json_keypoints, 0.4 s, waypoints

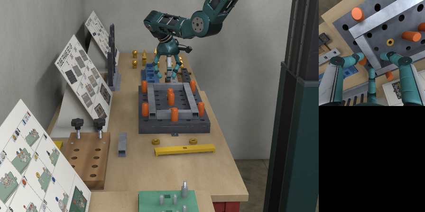R 321 -364 61, 1 5 -100, 83 55 3, 47, tips 0 -32 153, 28 16 152, -28 16 152. Base. Camera 425 1305 599, -4 -93 -37, -100 4 1
{"arm": {"points": [320.7, -369.7, 180.6, 293.6, -382.7, 59.7, 349.3, -345.7, 61.7], "thumb": [0.0, -31.5, 152.6], "index": [27.7, 16.0, 152.5], "middle": [-27.5, 15.9, 152.4]}, "base": [0.0, 0.0, 0.000]}

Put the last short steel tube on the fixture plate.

{"arm": {"points": [357.8, -291.3, 202.3, 339.5, -297.4, 79.2, 376.3, -241.5, 89.5], "thumb": [0.0, -31.4, 152.9], "index": [27.1, 15.3, 152.4], "middle": [-28.1, 16.6, 152.8]}, "base": [0.1, 0.0, 0.000]}
